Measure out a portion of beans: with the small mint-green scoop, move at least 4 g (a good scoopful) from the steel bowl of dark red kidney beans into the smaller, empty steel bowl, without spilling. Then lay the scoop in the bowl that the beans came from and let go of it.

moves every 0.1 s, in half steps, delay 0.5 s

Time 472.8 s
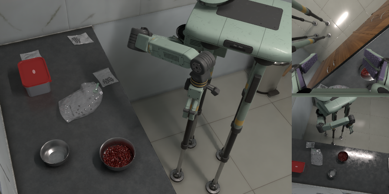C548 R562770487500600500462500407120e506738551

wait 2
R504502502501500498500
R511504501501498494500e496502503
R519508503502498488500e495502504
R526510507502498483500e493506505
R532510508505498478500e490508506
R541510508505498473500e488508505
R547508509505498469500e485512508
R552504514505500464500e483512511
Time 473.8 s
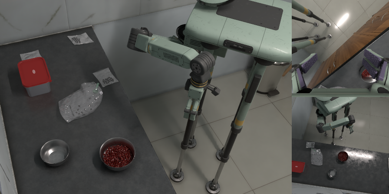C548 R565771487505600501463503407120e506738551

R556498514506502458500e482512513
R563490513508504455500e481514515
R564482511508506450500e481518515
R564470507511510445500e477520517
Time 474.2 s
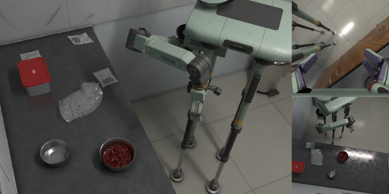C548 R573773489524597505466513407120e503740553

R562456503513516441500e476520519
R556444496514522439500e473522522
R544438485516526439500e473526522
R529430470518532435500e474526525
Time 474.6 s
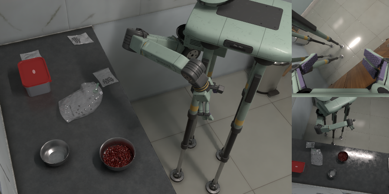C548 R587771492554583509471528409120e500743556

R512424456521538434500e473526529
R493424444522542437500e475524530
R473426431520546440500e475524530
R450430424514548448500e478520534
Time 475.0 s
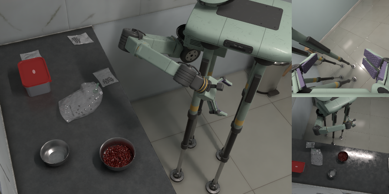C548 R599760491586551505475550417120e495747560

R428434417506552454500e480514537
R412444418501556464500e484506539
R400460420499560477500e486504540
R388476425503562486500e488504541
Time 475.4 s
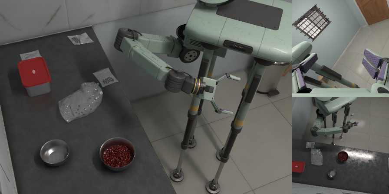C548 R599743479598508481481572434120e490751566

R380500435508560493500e489504539
R378524445516558499500e490502540
R378548461526554507500e492502541
R372568478537550508500e492502545
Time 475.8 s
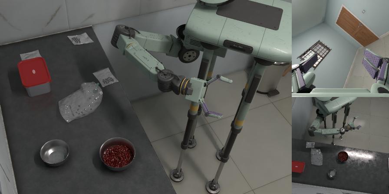C548 R580731461581484443476579444120e487752574

R356588499549550505500e492500554
R347604524559546499500e495498561
R352610554565542493500e500494565
R365610581568540486500
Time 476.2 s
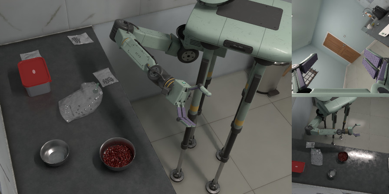C548 R554736449550493414457585468120e485751583

R387600603567536481500
R395592623568536474500e511492569
R399574632561542466500
R388556645556560457500e517492570
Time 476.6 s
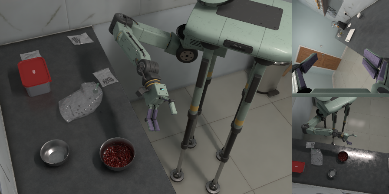C548 R522758454518532407456587521120e484752597

R383538646548574455500e518494568
R392524633538578461500e519494558
R404516623532580465500e520494551
R415510618527578469500e520496544
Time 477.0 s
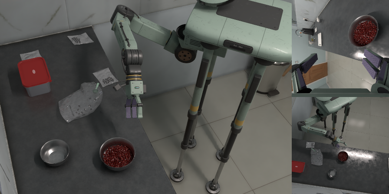C548 R498778480505570429485571569120e486751612

R430506612525572475500e520496540
R441504609523568478500e521494538
R451502603519564481500e520496535
R460500599518562482500e519496533
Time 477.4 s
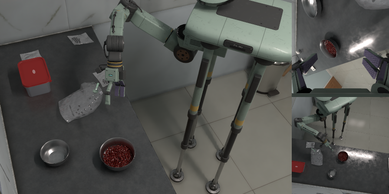C548 R475784510497588452548543576120e490751627

R466498591516556486500e517496527
R473498581514550487500e517496524
R480498573513546489500e516498522
R484496566512540490500e513498518
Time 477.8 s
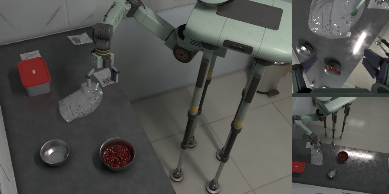C548 R462785535494595470587520546120e494751636

R489496555511534492500e512498515
R492498545508526493500e510498512
R493498535507520495500e507498508
R496498525505516498500e505498507
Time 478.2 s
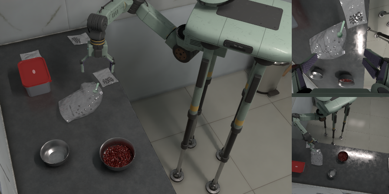C548 R457785553496598482599506511120e498751642

R500500513503508499500
R500500504
hold
hold
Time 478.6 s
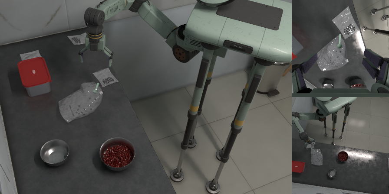C548 R455784564498599488599500490120e500751645

R500502500500502500460
R498506499500502500460
R498512499500500500460
R501516498500500500460
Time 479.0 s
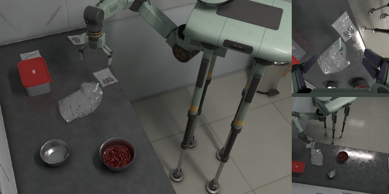C548 R455784566498599489599500486120e501751646

R501520498500500500460
R498522499500500500460
R498522499500500500460
R501522498500500500460
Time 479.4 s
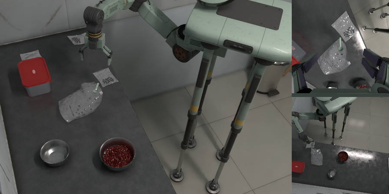C548 R455786566498599489599500486111e500751646

R502522496500500500460
R500522496500500500464e501502503
R499522497
R500520500
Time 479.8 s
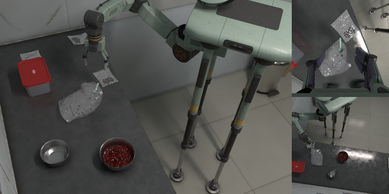C548 R455790565498599490599500485075e500754647

R498520499
R498522499
R501522498
R501522498
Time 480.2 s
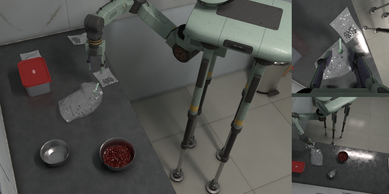C548 R455795565498599490599500485039e499755647

R499520497
R499516497
R501510498
R501506498
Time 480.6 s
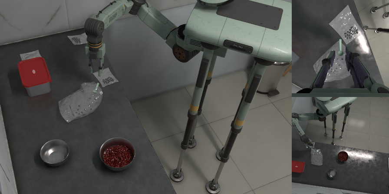C548 R455800564498599490599500485030e499757648

R500504500
hold
hold
hold
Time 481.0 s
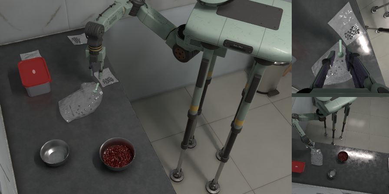C548 R455804564498599490599500485030e498759648

R503506499501500498484
R505512498501498498500
R508520497500496500500e501504503
R509530496e502508505
R506536497500498500500e498514504
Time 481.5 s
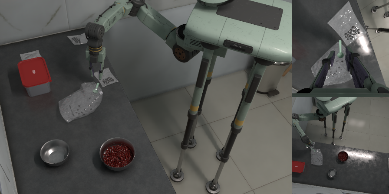C548 R455804564498599490599500485030e498760648

R502538496500498500500e495518502
R497536496e495516502
R496530495
R494522499
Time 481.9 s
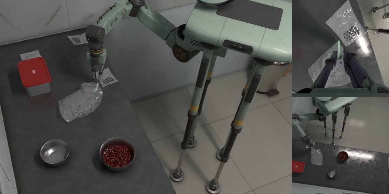C548 R456809563499599490599500487014e498761649

R491514500
R491506500
R493504501
hold
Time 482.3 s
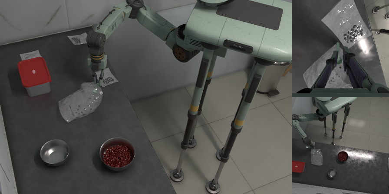C548 R456816562499599490599500488014e497765649

hold
hold
hold
hold
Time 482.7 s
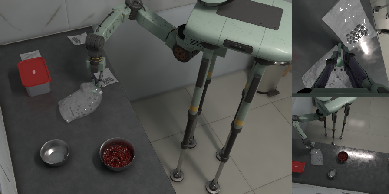C548 R454819562499599490599500488014e496766649

R500500500500504500500
R498502499500510500500
R498506499501510498500
R498510499
R498510499
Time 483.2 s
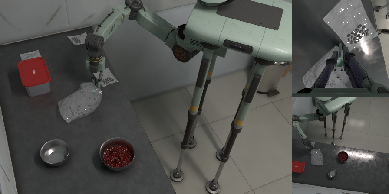C548 R454819563499599490599500488014e496766649

R500510500
R501510498
R501510498
R500510500
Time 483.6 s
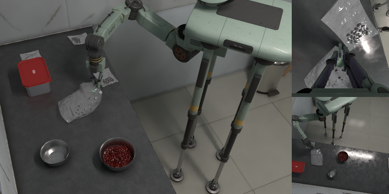C548 R454820562499600490598499483014e496766648

R500500500
hold
hold
hold
